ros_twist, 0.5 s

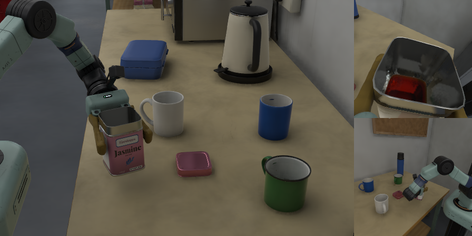R 110 -283 118, -88 -34 -34, -35 94 -2, 82. Camera -677 -317 570, 88 -8 -46, -9 -100 0

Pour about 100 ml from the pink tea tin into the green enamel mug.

twist: {linear: {x: -0.007, y: 0.060, z: -0.091}, angular: {x: 0.01, y: 0.00, z: -0.10}}
gripper: {position: 0.066}
